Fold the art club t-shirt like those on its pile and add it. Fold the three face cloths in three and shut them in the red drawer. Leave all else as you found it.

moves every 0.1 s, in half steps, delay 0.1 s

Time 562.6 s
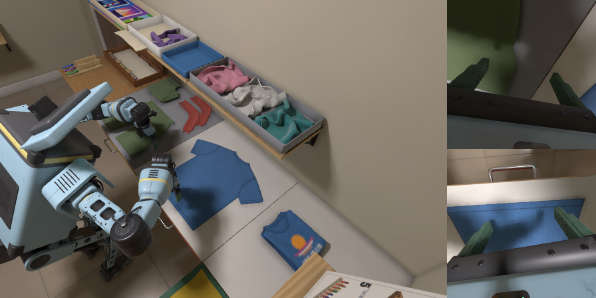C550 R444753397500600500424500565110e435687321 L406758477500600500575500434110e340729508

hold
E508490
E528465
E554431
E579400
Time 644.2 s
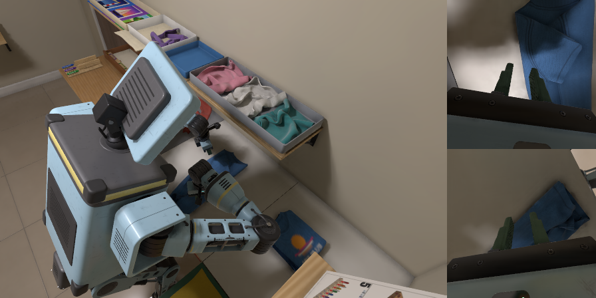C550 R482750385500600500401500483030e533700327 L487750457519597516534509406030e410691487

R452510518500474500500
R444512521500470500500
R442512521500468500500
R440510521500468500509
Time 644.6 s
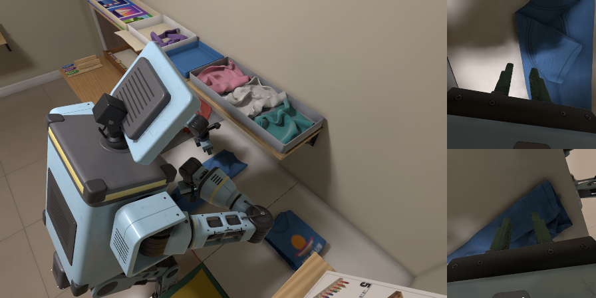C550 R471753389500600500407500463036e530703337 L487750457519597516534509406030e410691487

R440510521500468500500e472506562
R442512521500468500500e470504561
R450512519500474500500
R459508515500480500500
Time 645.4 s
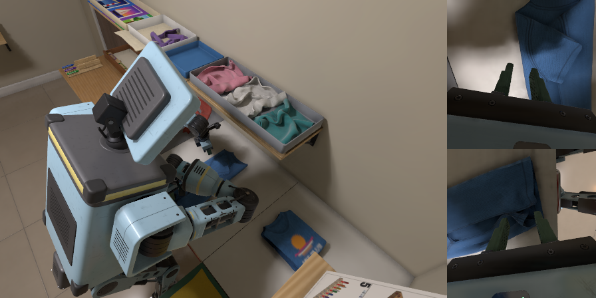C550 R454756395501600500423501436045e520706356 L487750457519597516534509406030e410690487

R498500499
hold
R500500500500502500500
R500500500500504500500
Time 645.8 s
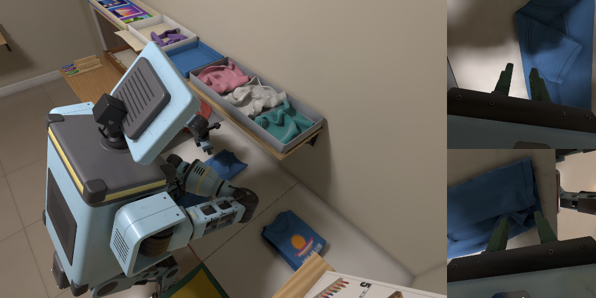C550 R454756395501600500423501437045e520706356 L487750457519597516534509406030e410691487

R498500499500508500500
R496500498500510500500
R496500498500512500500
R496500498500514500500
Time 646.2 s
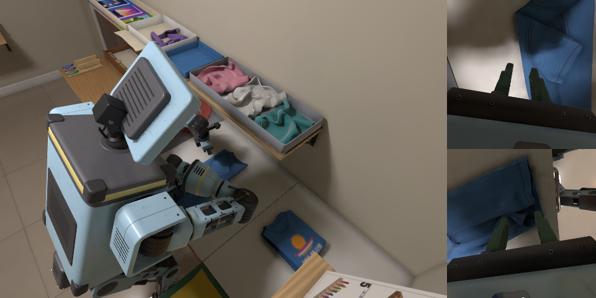C550 R454756395501600500418501443045e520707356 L487750457519597516534509406030e410691487

R496500498499516502500
R496500498499518502496
R498502499500518500500
R498502499500516500500
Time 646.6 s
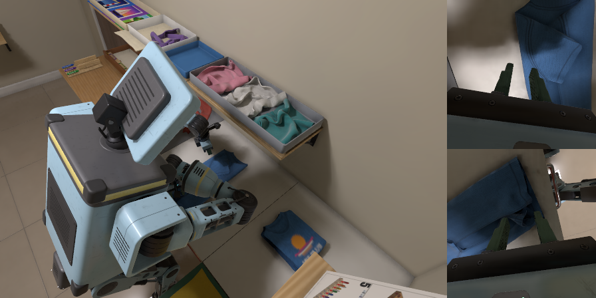C550 R453756395500600500412500452041e519709356 L487750457519597516534509406030e410691487

R496500498500516500500
R496500498500518500500
R496500498500518500500
R498500499500518500500
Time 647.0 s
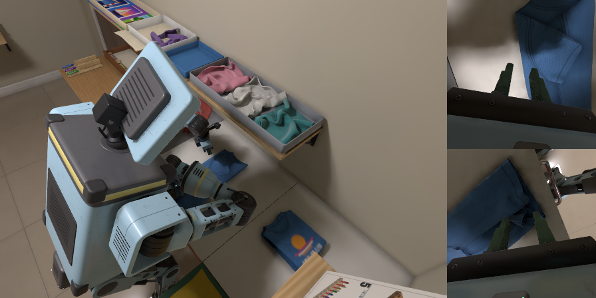C550 R452756394500600500406500466041e518711355 L487750457519597516534509406030e410691487

R498500499500516500500e501496503
R498500499500516500496
R497500501500518500500e500496504
R496502500500518500495
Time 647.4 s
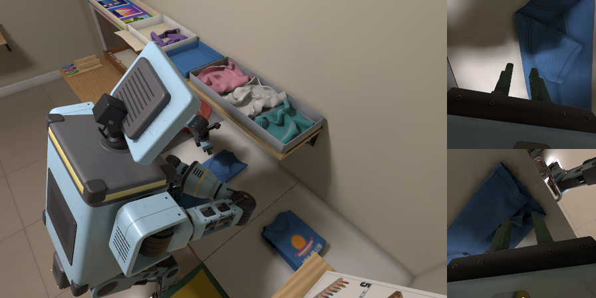C550 R452756394500600500403500476037e518710356 L487750457519597516534509406030e410691487

R496502498500516500500
R499500497500516500500
R498500499500518500500e500498500
R497502501500518500500e502490505
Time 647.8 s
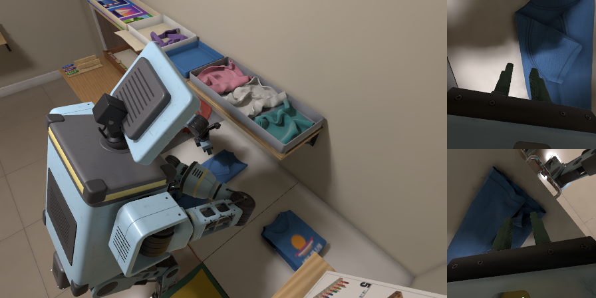C550 R451756394500600500401500489032e518711356 L487750457519597516534509406030e410691487

R497502501500516500500e503488506
R496500498500516500500e504492505
R498500499500518500500
R498502499500518500500
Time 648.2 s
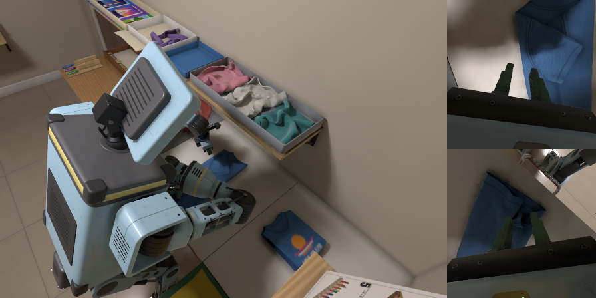C550 R451756394500600500400500502032e518709357 L487750457519597516534509406030e410691487

R498506499500516500500
R498512499500516500500
R498524499500516500500
R498530499500516500500
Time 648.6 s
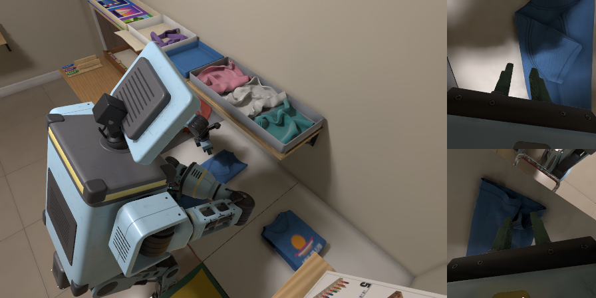C550 R450758393500600500401500515032e517711356 L487750457519597516534509406030e410691487

R498530499500514500500
R498530499500510500500
R500524500500508500500
R500518500500508500500
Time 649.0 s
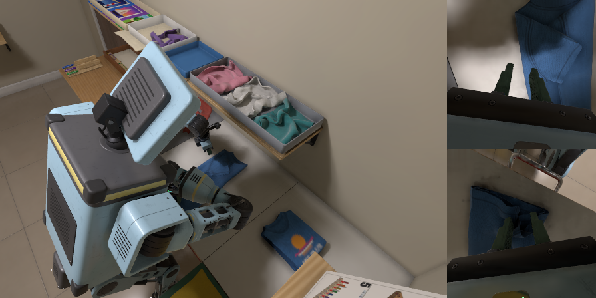C550 R450765393500600500403500524032e516716354 L487750457519597516534509406030e410691487

hold
hold
hold
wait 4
R500500500500500500492
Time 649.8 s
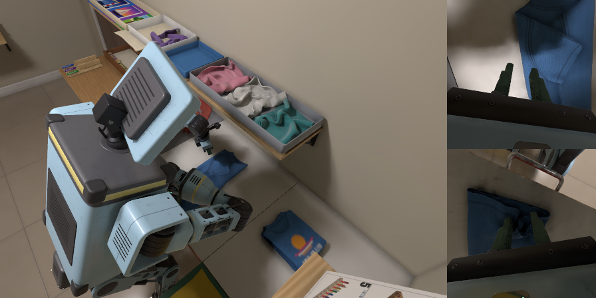C550 R450767393500600500404500527032e515717353 L487750457519597516534509406030e410691487

hold
hold
hold
R500500500500500500492
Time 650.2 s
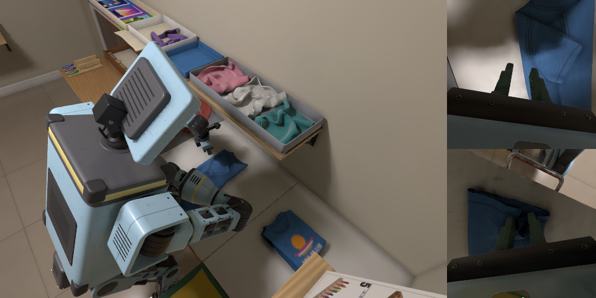C550 R450767393500600500404500527024e515717353 L487750457519597516534509406030e410691487

hold
hold
hold
R500500500500500500493
hold
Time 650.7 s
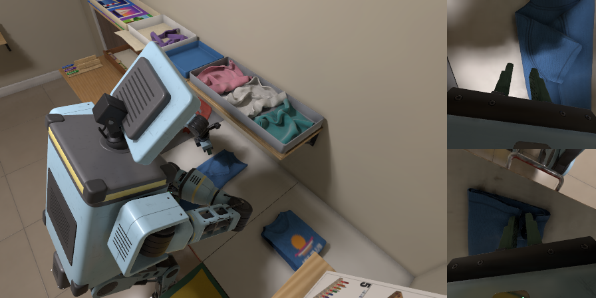C550 R450767393500600500404500527009e515717353 L487750457519597516534509406030e410691487

hold
hold
R500500500500500500495
hold
hold
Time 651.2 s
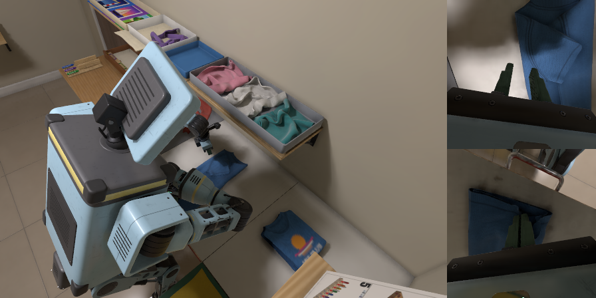C550 R450767393500600500404500527002e515717353 L487750457519597516534509406030e410691487

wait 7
R499490502
R495480504
R493476505e500486518
R492476507
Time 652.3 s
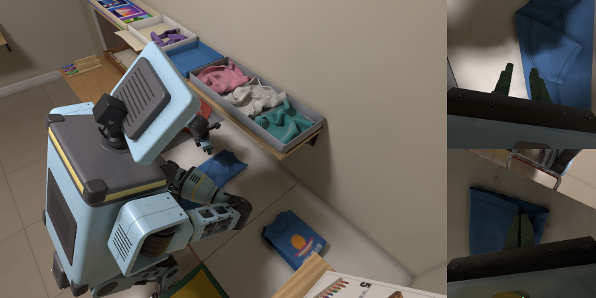C550 R449764394500600500404500527002e515716354 L487750457519597516534509406030e410691487

R492478507
R494480503
R496488503
hold
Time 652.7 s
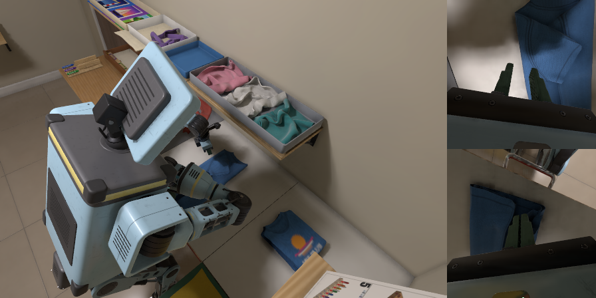C550 R448759395500600500404500527002e515714358 L487750457519597516534509406030e410691487

hold
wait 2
R495494502502504501500e499492506
R490488506502508501500e498484517
R484484510500512500500e494476529
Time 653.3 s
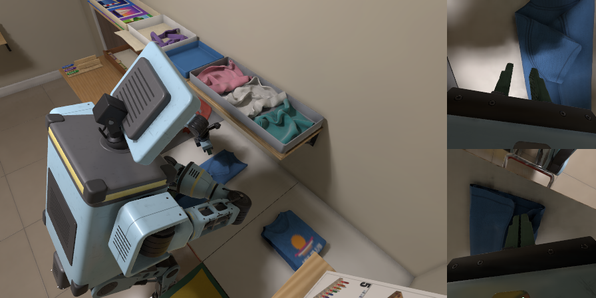C550 R447759395500600500404500528002e515713358 L487750457519597516534509406030e410691487

R480484512500514500500e489480530
R477484515500514500500e487478534
R478486516500514500500e487474534
R479492518500514500500e483484529
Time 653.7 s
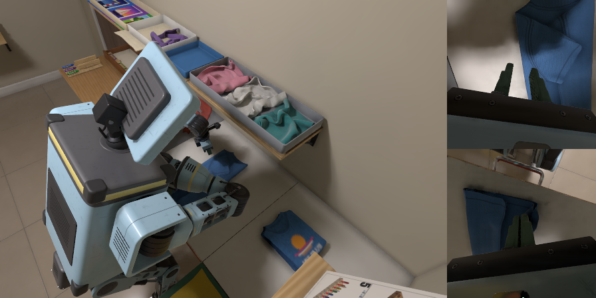C550 R443755398500600500407500537002e513709365 L487750457519597516534509406030e410691487

R478496520500512500500
R476500519500510500500
R477500522500510500500
R476500524502508501500
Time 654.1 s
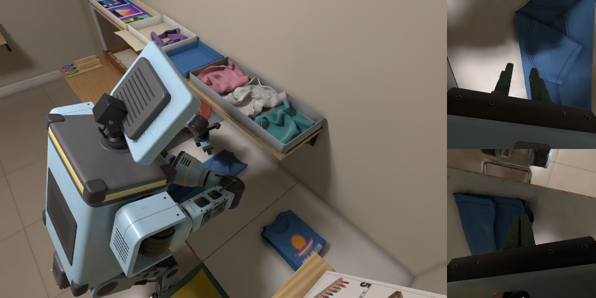C550 R438754402500600500411500545002e508707371 L487750457519597516534509406030e410691487

R475502526502508501500
R479504523500506500500
R485504517500504500500
R493502510
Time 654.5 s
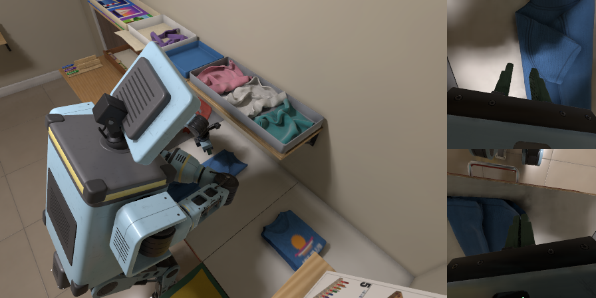C550 R433755407500600500413500550002e503708375 L487750457519597516534509406030e410691487

hold
hold
hold
R499502502500502500500
R499506502502504501500
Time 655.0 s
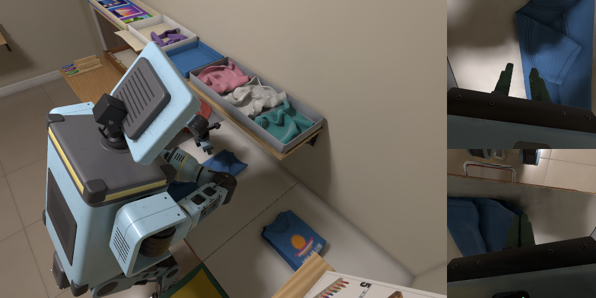C550 R432755408500600501414500551002e502708375 L487750457519597516534509406030e410691487

R497510501503506504500
R497512501504508505500
R497512501504510505500
R497510501506510505500
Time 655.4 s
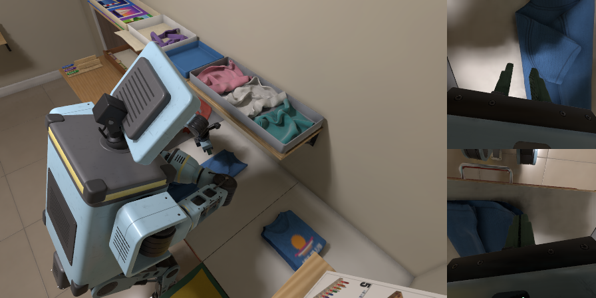C550 R432757409498600503416497554002e502710374 L487750457519597516534509406030e410691487

R499510497506508505500
R502510496508506506500
R504508493507506508500
R507506490509506509500
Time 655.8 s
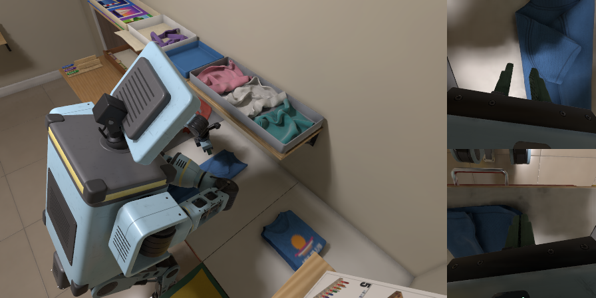C550 R432759408494600508420491559002e504713371 L487750457519597516534509406030e410691487

R509506487509506509500
R510506485508506506500e525504470
R513506484508506506500
R513506484507506508500
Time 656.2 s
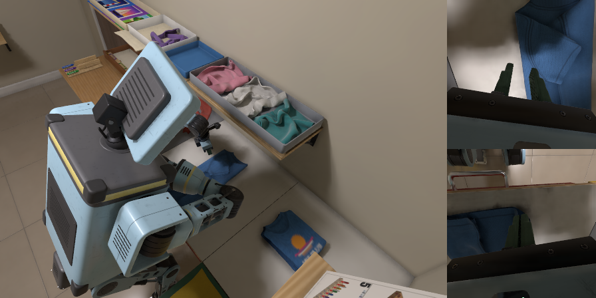C550 R434760406489598514423482562002e509715364 L487750457519597516534509406030e410690487

R511508483507504508500
R512508486510504507500
R511510483509502509500
R511510483509502509500
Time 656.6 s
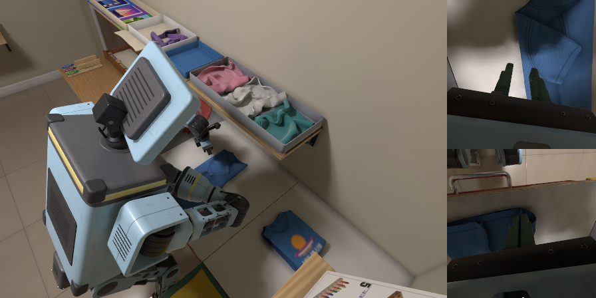C550 R437762402483596522427473563002e515717353 L487750457519597516534509406030e410690487

R513508484507502508500
R513508484508502506500
R509506487506502505500
R507504490504502505500
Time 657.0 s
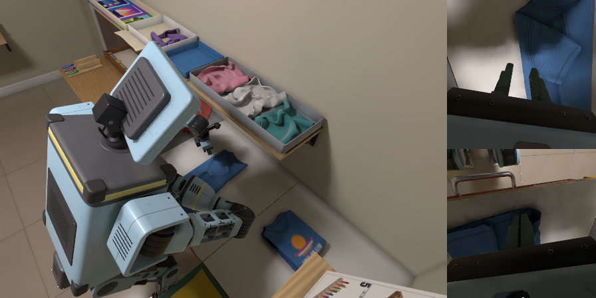C550 R439764399478594527430466562002e518719346 L487750457519597516534509406030e410690487

hold
R501502498
hold
hold
R509506491
